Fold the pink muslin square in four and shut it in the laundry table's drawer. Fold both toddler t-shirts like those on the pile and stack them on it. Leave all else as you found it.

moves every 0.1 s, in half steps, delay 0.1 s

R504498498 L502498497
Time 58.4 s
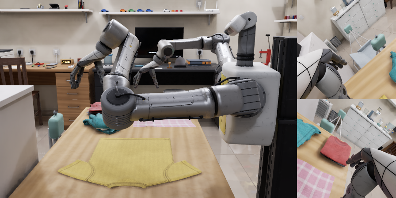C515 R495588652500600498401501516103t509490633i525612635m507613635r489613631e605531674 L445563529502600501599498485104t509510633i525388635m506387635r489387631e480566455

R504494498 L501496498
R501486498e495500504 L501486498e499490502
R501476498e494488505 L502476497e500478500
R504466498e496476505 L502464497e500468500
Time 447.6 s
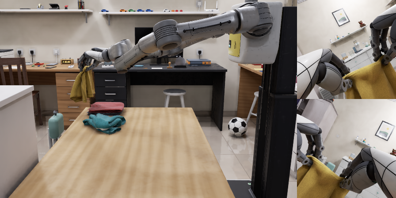C515 R416558658446580472419442491002t517540635i526557637m506559637r489552632e541538720 L418562629446580527581558489001t518455633i525439635m507437635r489442631e522515549

Rt502519493 Lt501490497
Rt502519494 Lt501490496
Rt502519494 Lt501490496
Rt502519494 Lt501490496
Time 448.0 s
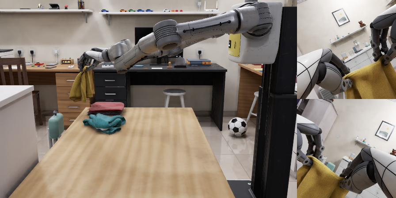C515 R416558658446580472419442491002t517540635i526557637m506559637r489552632e541538720 L418562629446580527581558489001t518455633i525438635m507437635r489442631e522515549

Rt502519494 Lt501490496
Rt502519494 Lt501490496
Rt502519494 Lt501490496
Rt502519494 Lt501490496
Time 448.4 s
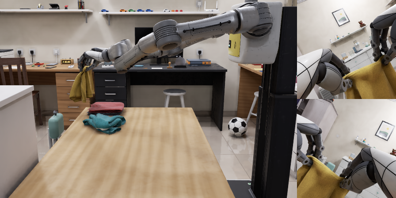C515 R416558658446580472419442491002t517540635i526557637m506559637r489552632e541538720 L418562629446580527581558489001t518455633i525439635m507437635r489442631e522515549

Rt502519494 Lt501490496
Rt502519493 Lt501490496
Rt502519493 Lt501490497
Rt502519493i497487495 Lt501490497
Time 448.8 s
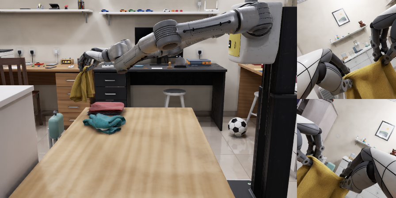C515 R416558658446580472419442491002t517540635i526557637m506559637r489552632e541538720 L418562629446580527581558489001t518455633i525439635m507437635r489442631e522515549

Rt502519494 Lt501490497
Rt502519494 Lt501490496
R504504498t502519494 L504502498t501490496
R504514498t502519494 L506512499t501490496
R506524499500500503500t502519494 L506522499t501490496
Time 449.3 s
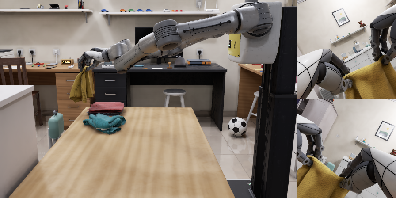C515 R416558658446580472419442491002t517540635i526557637m506559637r489552632e541538720 L418562629446580527581558489001t518455633i525438635m507437635r489442631e522516549

R507530501t502519494 L506530499t501490496
R508532499t502519494 L507530498500500503500t501490496e503530512
R510528497499500502500t502519494 L510528497t501490496
R514522498499500504500t502519494 L515522497500500503500t501490496
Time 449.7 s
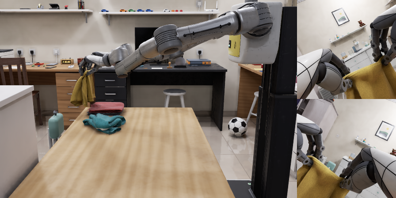C515 R417565658445579473419441491002t517540635i526557637m506559637r489552632e543544718 L419568629446580527581558489001t518455633i525439635m507437635r489442631e523520549

R520516498t502519494 L521514499t501490496
R528512497500500503500t502519493 L528510499502500504500t501490497
R535510497499500504500t502519493e518522509 L534508499t501490497
R537508498t502519494e521522512 L537510498500500503500t501490497
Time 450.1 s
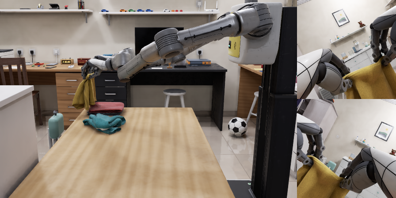C515 R420569658444578472421440492002t517540636i526557637m506559637r489552632e547550718 L422572629444578527579560490001t518455633i525439635m507437635r489442631e524524548

R538510500500500503500t502519494 L538510500500500503500t501490496
R537510501500500503500t502519494 L538512500502500504500t501490496e506512489
R536514500499500504500t502519494 L535512497t501490496
R534518499t502519494 L532516497500500503500t501490496
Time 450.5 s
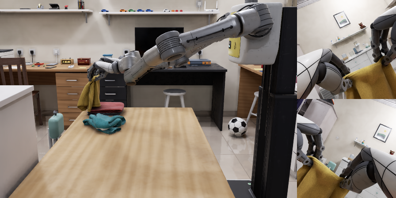C515 R428571658442576472422438492002t517540635i526557637m506559637r489552632e553555722 L430575629442577528578562490001t518455633i525439635m507437635r489442631e525526543

R535522497500498503500t502519494 L534520499500500503500t501490496
R534520499499498504500t502519494 L535522497500500503500t501490496
R534522499499500504500t502519494 L535520497500500503500t501490496
R531524499t502519493 L535522497500500503500t501490496
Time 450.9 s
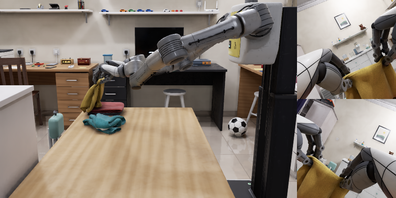C515 R435576658440575472424436491002t517540636i526557637m506559637r489552632e559562722 L437579629441576528577564490001t518455633i525439635m507437635r489442631e527530540

R532526497500500503500t502519493 L536524500499502504500t501490497e507520498
R532526497499500504500t502519494 L533528500500500503500t501490497e507520501
R532530497499500504500t502519494 L531526499502500504500t501490497e508522499
R531530499t502519494 L530526498t501490496
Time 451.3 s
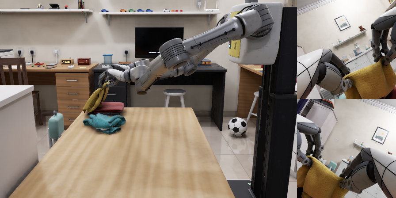C515 R442581657438573472425434492002t517540635i526557637m506559637r489552632e566569722 L444585629439574528575565490001t518455633i525439635m507437635r489442631e529534539

R531530499500500503500t502519494 L531530496500500503500t501490496
R528528499t502519494 L531530499500500503500t501490496
R528530499500500503500t502519494 L530530501t501490496
R527528501t502519493 L527528501t501490496
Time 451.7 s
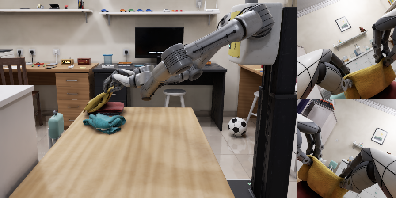C515 R448588657437572472426433492002t517540636i526557637m506559637r489551632e574576719 L450591628437573528573567491001t518455633i525439635m507437635r489442631e531540538

R527528501499500502500t502519493 L526528502500500503500t501490496
R526526500499500502500t502519494e528522481 L524528501t501490496e507518508
R524526498t502519494e526522480 L521526499t501490496
R521524499500500503500t502519494e527524472 L520524498t501490496
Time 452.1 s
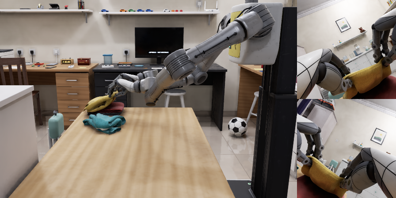C515 R453594658436571471427432492002t517540635i526557637m506559637r489551632e581582716 L455598629436572528573568491001t518455633i525439635m507437635r489442631e533544538

R520526498t502519494e529526469 L521526499t501490497
R520524498499500502500t502519494e527524465 L520524500500500503500t501490497
R518522496498500503500t502519494e525524464 L518524499t501490497
R517520498t502519493e523520467 L516520499t501490496
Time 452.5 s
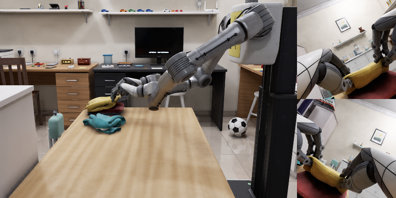C515 R457600657435571471428431492002t517540636i526557637m506559637r489552632e588587711 L459603629436571528572569491001t518455633i525439635m507437635r489442631e535548539

R513518500t502519493e518516471 L511516499t501490496
R510510500502500501500t502519493 L508510499t501490496
Rt502519494 Lt501490496
Rt502519494 Lt501490496
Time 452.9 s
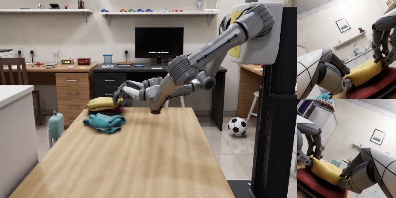C515 R460604657434570471429430493002t517540635i526557637m506559637r489552632e592590706 L461607629435571528572569491001t518455633i525439635m507437635r489442631e537550539

Rt502519494 Lt501490496
Rt502519494 Lt501490496
Rt502519494 L501498498500500503500t501490496
Rt502519494 Lt501490496
R500496500t502519494 L503498500500500500500t501490496
